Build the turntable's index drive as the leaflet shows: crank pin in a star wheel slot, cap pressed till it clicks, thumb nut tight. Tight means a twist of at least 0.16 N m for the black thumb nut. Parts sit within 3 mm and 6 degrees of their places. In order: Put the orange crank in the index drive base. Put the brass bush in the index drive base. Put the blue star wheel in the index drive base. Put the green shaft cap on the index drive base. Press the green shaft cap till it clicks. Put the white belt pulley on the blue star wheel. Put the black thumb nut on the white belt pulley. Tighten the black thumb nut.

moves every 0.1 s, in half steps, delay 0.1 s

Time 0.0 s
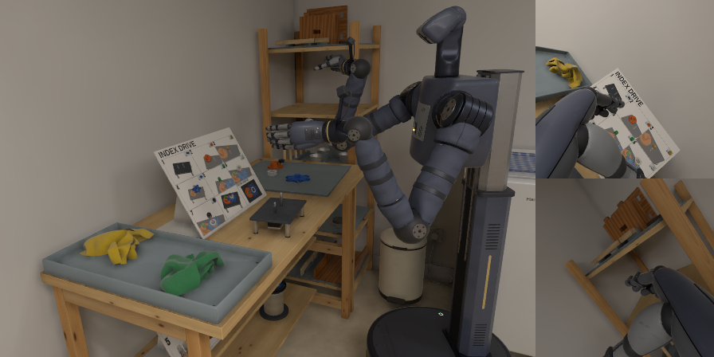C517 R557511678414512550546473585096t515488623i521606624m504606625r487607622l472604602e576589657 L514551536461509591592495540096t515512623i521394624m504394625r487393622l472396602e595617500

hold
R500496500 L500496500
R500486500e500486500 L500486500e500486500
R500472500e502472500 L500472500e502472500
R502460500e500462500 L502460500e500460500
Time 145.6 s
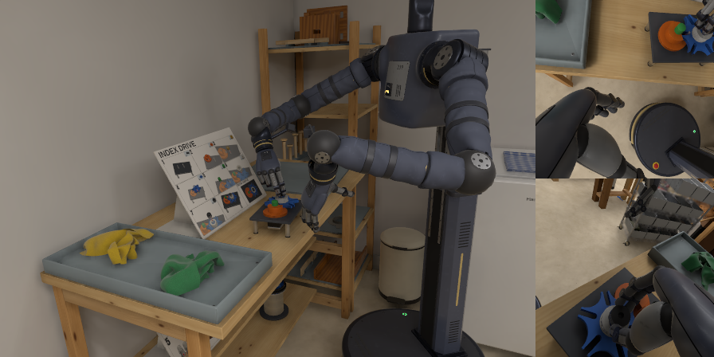C517 R507604551523597499494501400022t515526624i524564625m506564625r490543556l478542551e532550645 L538594484560564548577437488096t515512623i521394624m504394625r487393622l472396602e606564449

R500498500498530502500e581616474
R498500504502522500500e569592466
R500500502502518500500e553564467
R500498500500516502500e551554461
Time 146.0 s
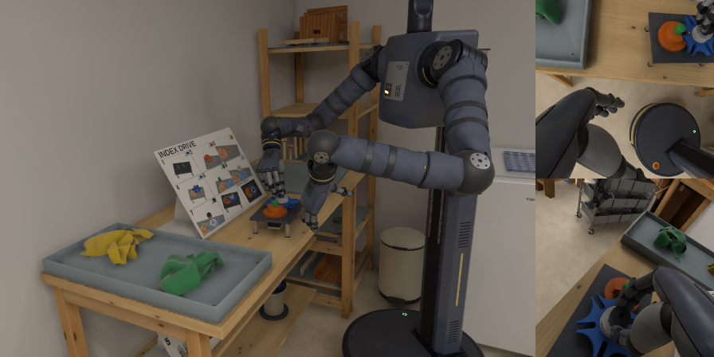C517 R508604551522597492465500406022t514526624i524563625m506563625r490543556l478542551e546571644 L538594484560564547577437488096t515512623i521394624m504394625r487393622l472396602e605564449

R500500502500516502500e553552453
R500500502502516502500e551546453
R500500502502516500500e545536455
R500500502500516500500e543530457
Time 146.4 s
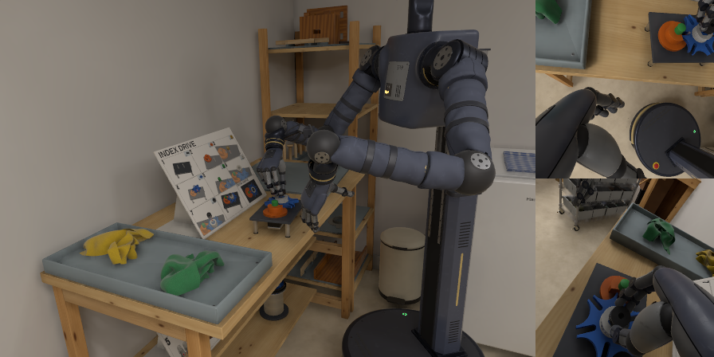C517 R507604551520597489453500412022t514526624i524564625m506563625r490543556l478542551e558582635 L538594484560564547577437488096t515512623i521394624m504394625r487393622l472396602e606564449

R500500502500516500500e541526457
R500500502500516500500e539522457
R500500502502516500500e537518459
R500500502502512500500
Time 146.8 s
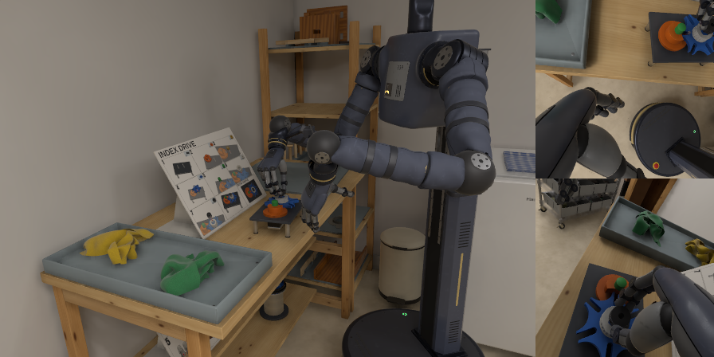C517 R507604551519597486442500418022t514526624i524564625m506563625r490543556l478542551e567588625 L538594484560564547577437488096t515512623i521394624m504394625r487393622l472396602e606564449

hold
R500500502
hold
Rt501513497i499494498m500494498
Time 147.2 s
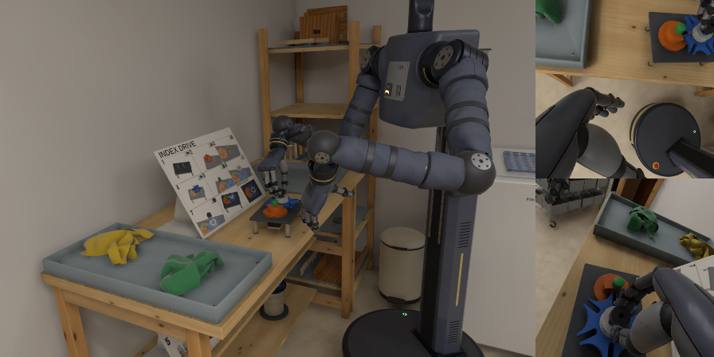C517 R507604551518597486438500421022t514526624i524564625m506563625r490543556l478542551e570589622 L538594484560564548577437488096t515512623i521394624m504394625r487393622l472396602e606564449

R500500502500498500500t500505499i500497499m500498499
R500500502500494500500t500499500i500501500m500501500
R500500502500488500500t500498500i500502500m500502500
R500500500500480500500t500497500i499503500m500503500
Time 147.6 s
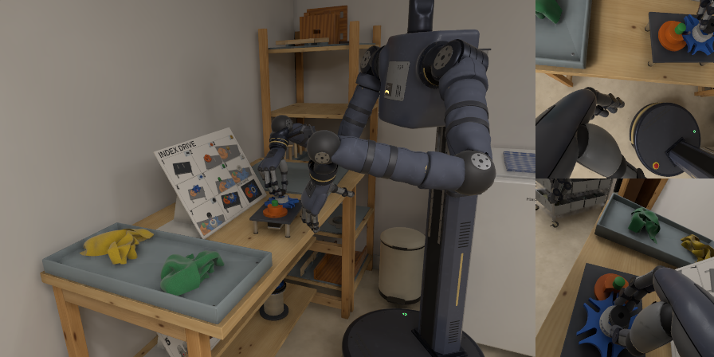C517 R507604551518597487441500420025t515525624i524565625m507565625r490543556l478542551e569589622 L538594484560564547577437488096t515512623i521394624m504394625r487393622l472396602e606564449

R500500498500452500500t500496500i500503500m500504500
R500500496500418500500t500497500i500506500m500506500r500499504l500498503e420458512
R498498494500402500500t500499500i500504500l500499503e394434517
R498498496500400500500r500497504l501498506e388416511
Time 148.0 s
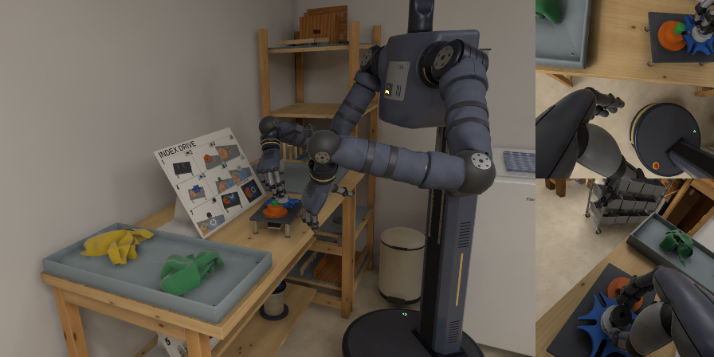C517 R508604551522598497482501402034t514521624i524571625m507570625r490542558l478541552e559584624 L538594484560564547577437488096t515512623i521394624m504394625r487393622l472396602e606564449

R500498496498400498500r500499505l501499503e394406493
R502498496498400498500r500499505e403398470
R502498496500400500500r500500504l500500502e419398446
R502498496500400500500e440404424
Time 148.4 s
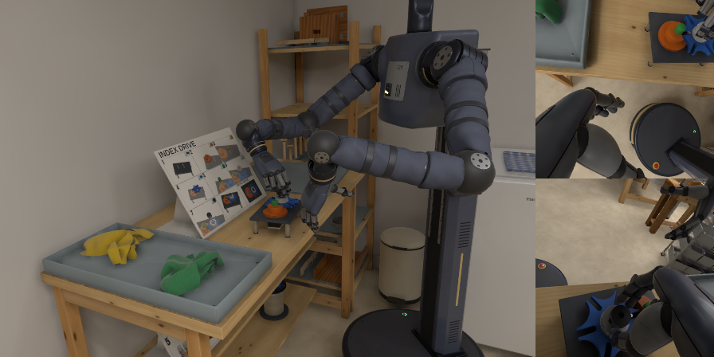C517 R508604551518597513555500417035t514522624i524572625m507572625r490540564l479540556e536564623 L538594484560564547577437488096t515512623i521394624m504394625r487393622l472396602e606564449

R504498498500400498500r500500502e460414411
R502498498500400500500l500500502e480428403
R504498500500400500500e494438408
R506498500500400500500e502448422
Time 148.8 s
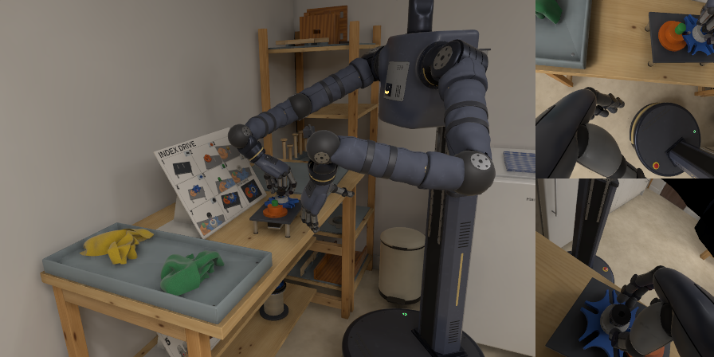C517 R508604551505597522598500478035t514522624i524572625m507572625r490540566l478540559e527545604 L538594484560564547577437488096t515512623i521394624m504394625r487393622l472396602e606564449

R504500500500400500500l501499501
R504500500500398500500
R504500502500398500500
R504500504500400500500
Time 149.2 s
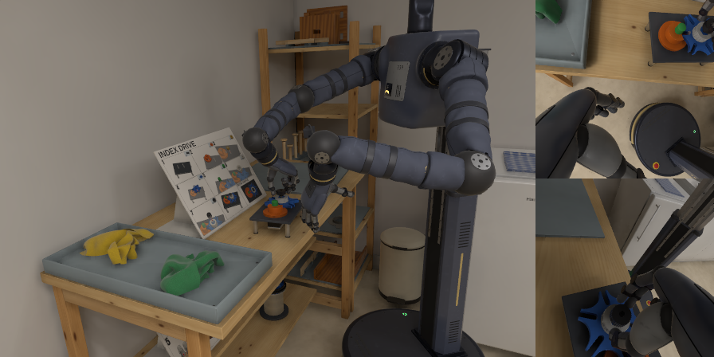C517 R508604551488597519585500552035t514522624i524572625m507572625r490540566l479539560e528537592 L538594484560564547577437488096t515512623i521394624m504394625r487393622l472396602e606564449

R504500504500400500500e490488514
R504500504502400500500e489498526
R502500504502402500500e489508540
R500500504500402500500e485500546
